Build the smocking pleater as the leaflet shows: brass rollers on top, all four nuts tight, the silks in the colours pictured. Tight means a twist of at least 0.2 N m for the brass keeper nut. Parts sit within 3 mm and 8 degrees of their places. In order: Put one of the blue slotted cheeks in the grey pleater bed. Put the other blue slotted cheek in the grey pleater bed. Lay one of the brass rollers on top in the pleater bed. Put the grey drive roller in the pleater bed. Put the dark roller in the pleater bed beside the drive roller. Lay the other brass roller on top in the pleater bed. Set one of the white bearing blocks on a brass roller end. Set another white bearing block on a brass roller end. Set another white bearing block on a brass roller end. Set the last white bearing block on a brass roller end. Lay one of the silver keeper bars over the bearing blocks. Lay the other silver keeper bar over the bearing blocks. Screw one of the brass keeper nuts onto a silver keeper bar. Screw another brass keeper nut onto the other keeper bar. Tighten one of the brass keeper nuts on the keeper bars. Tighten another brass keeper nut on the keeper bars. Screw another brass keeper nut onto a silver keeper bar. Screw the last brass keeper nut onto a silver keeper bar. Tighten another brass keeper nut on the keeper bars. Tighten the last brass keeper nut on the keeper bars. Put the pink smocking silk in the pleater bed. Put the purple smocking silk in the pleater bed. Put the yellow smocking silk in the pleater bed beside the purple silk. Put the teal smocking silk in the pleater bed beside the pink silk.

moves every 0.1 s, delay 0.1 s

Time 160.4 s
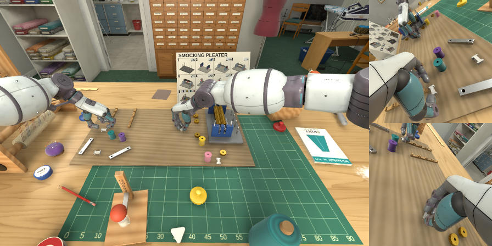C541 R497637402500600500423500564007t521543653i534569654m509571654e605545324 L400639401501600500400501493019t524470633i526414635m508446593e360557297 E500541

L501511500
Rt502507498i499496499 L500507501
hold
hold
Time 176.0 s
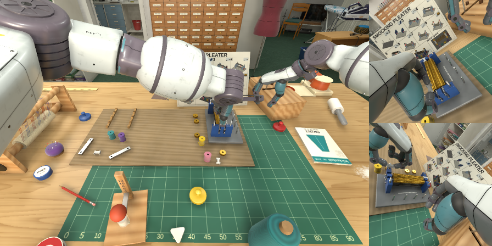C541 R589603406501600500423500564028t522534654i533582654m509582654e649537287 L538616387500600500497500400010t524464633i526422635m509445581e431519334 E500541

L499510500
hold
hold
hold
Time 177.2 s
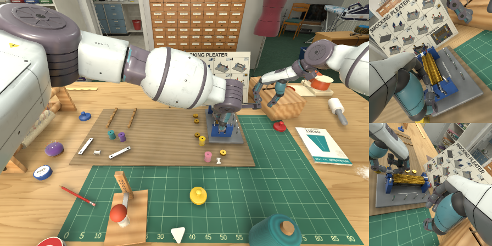C541 R590602406501600500423500564028t522534654i533582654m509582654e650537287 L538622387500600500501500400010t524464633i526422635m509445581e433524335 E500541

L499506501
hold
hold
hold
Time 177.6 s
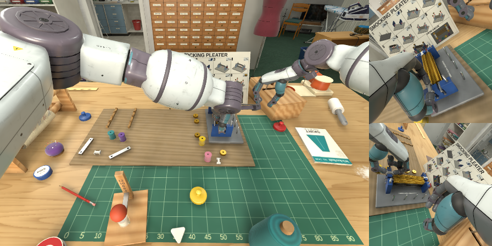C541 R590602406501600500423500564028t522534654i533582654m509582654e650537287 L538623388500600500502500400010t524464633i526423634m509445580e434525335 E500541

hold
Rt500495501i500507502m499496498
Rt499481502i497520503m498481483
Rt500470502i493537501m498475463
Rt500460498i491534498m500479450
Rt501470496i493525495m501491459
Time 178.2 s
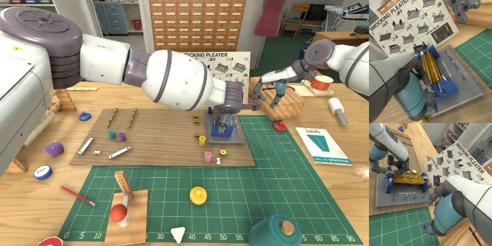C541 R590602406501600500423500564039t521523655i532596657m508569643e650537287 L538623388500600500502500400010t524464633i526423634m509445580e434525335 E500541

Rt500482496i494512496m501497481
Ri497506498m501499493
Rm500500496
hold
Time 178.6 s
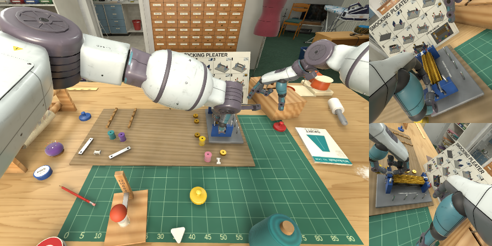C541 R590602406501600500423500564084t521487652i522629653m508554596e650537287 L538623388500600500502500400010t524464633i526423634m509445580e434525335 E500541

Lt501498500i500502500
Lt500499500i500501500
Lt500501500i500499500
hold
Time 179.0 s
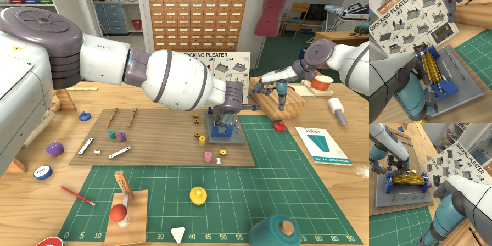C541 R590602406501600500423500564085t521486652i522629653m508554593e650537287 L538623388500600500502500400010t524464633i526423634m509445580e434525335 E500541

Li500498500
Lt500501499
Lt500504500i499496500
Lt500505501i499495501
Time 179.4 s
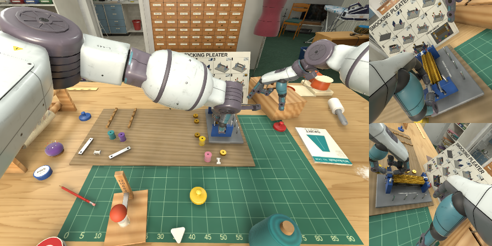C541 R590602406501600500423500564085t521486652i522629653m508554593e650537287 L538623388500600500502500400012t524465633i527421634m509445580e434525335 E500541

Lt500503500
Lt500500499i499496501
R499501499t500507501i500499500 L499501500t500499500
R493501494500502500500t500510501i500495501 L499493500t500499500
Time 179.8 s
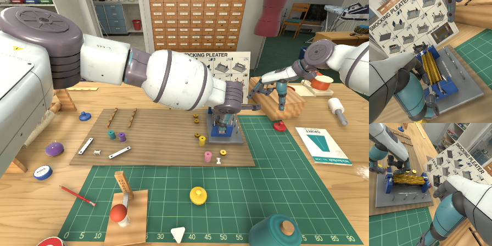C541 R590602406501600500423500564085t521486652i522629653m508554593e650537287 L538623388500600500502500400018t524470633i526418634m509445580e434525335 E500541

R485502486500506500500t500512501i499493501 L498482500
R474502475500510500500t500511500i500491501e510491484 L491469499500502500500m500501503e486479495
R466504465500513500500t500511500i500490501e511489482 L480466496500505500500m500501507e474475492
R461504460501515500500t500511500i500490500e511489482 L464477493500509500500m500501509e456481488
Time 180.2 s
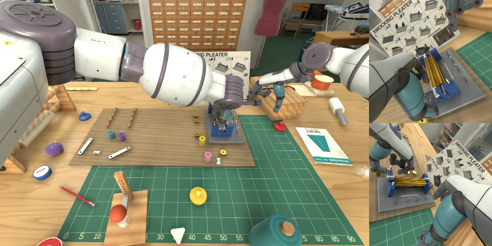C541 R584603401501600500428501570068t521500653i521621654m508554593e652536283 L537617387500600500501500400018t524469633i525415635m509445581e431521334 E500541

R458506458500516500500t500509499i500489500e509492485 L450495491500512500500m500500507e443493486
R456506459500516501500t501510493i500489500e506494490 L443507491499514500500m500500505e436499482
R456507460500517501500t502512485i500489494 L441511491499514500500e436502479
R458505460500517500500t502511482i501490488 L443510491499514500500i500500501m500500502e436502475
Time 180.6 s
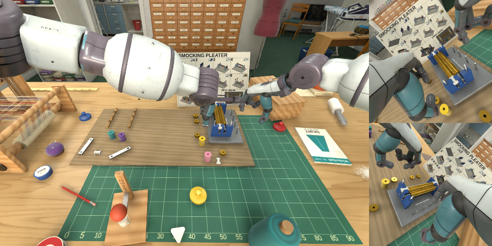C541 R568606385501600500445500584047t522513651i522607654m508554593e656532278 L519612385500600501486501401017t524469633i525415635m509446591e411517329 E500541

R458505459500517500500i502491484 L444511490499515500500e440505473
R458504458500516500500t501505494i503492487 L444510490499515499500e444502470
R457506459499516500500t500506498i502491492 L443511490499514499500e447503468
R460512462499515500500i501496497 L443512491499514500500e449503466
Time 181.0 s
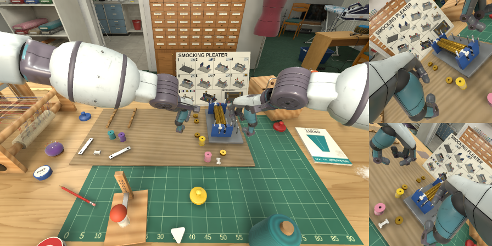C541 R551607368501600501466499594029t524524634i524593638m508554593e654532279 L497616381500600500466500406017t524469633i525415635m509446592e387518318 E500541

R465521467499514500500t500501500i500497499 L443513490499514500500e453503465
R476531477500510500500i500497500 L443512491500514500500e453507462
R486539486500506500500t500501500 L443511490500514500500e453513459
R495543494t500501500i500499500 L443512490499514500500e455522458
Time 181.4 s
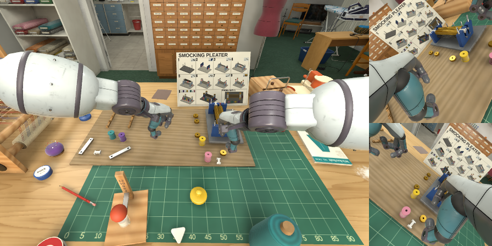C541 R537615355500600501484499599022t524528633i525587635m508554593e648536289 L474621376500600501448501414017t524469633i525415636m509446593e367519304 E500541

R499541499t500504499i500497499m500500497 L443511491499514500500e460518458
R500535500t500502500i500499500m501500500 L443513491499514500500e465522459
R501525501i500498500 L443511491499515500500e469518460
R500514500i500501500m500500502 L442511491499515500500e474516463
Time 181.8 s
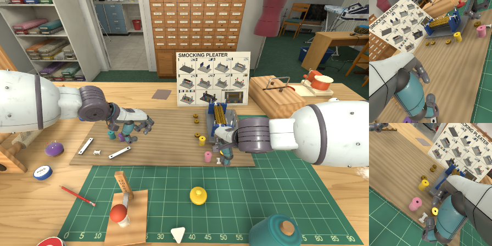C541 R536631353501600501487499599018t524531633i525584635m508554591e645544292 L451626372500600501432500427017t524469633i525415636m509446593e350528287 E500541

Ri500501500 L442512490499514500500e477516464
R500499500500500500500 L443510492499514500500e480516466
L444511491499514500500e485516472
L448512491499514500500e488514476
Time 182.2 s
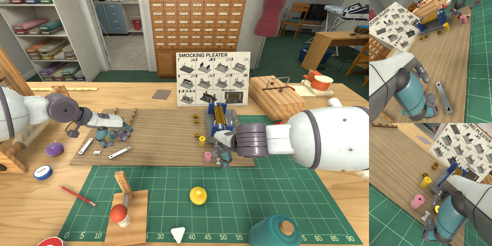C541 R536634354500600501487499599018t524531633i525585635m508554593e645545293 L427630369500600501419500441017t524469633i525415636m509446593e340535272 E500541

L454510492499512500500e491511481
L465507494499509500500
L476506495499507501500
L488501498
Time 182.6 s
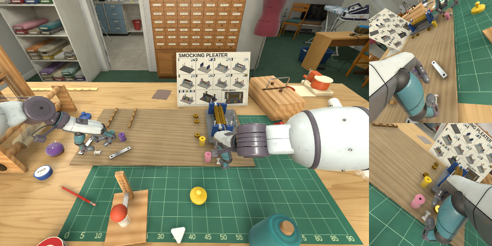C541 R536635353501600500487500599018t524531633i525585635m508554593e645545293 L409634365501600500410501456017t524469633i525415636m509446593e336540263 E500541

L495501500
hold
hold
hold
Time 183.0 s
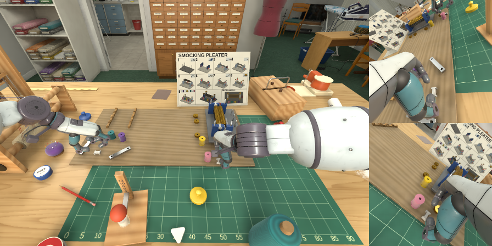C541 R536634353501600500487500599018t524531633i525585635m508554593e645545293 L405634365500600500409500459017t524469633i525415636m509446593e336540262 E500541

R500503500500497500500
R501505500500494500500
R501508500500493500500
R501508500500492501500
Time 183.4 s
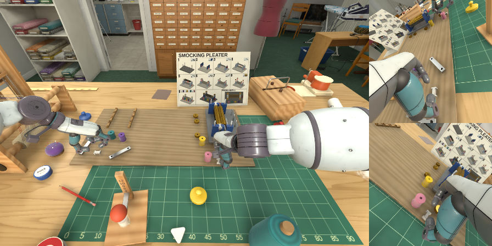C541 R536635353501600500484500599018t524531633i525585635m508554593e645546292 L405634365500600500409500459017t524469633i525415636m509446593e336540263 E500541

R501510500500494501500
R501511501500496501500
R500512501
R500511501 L500500500
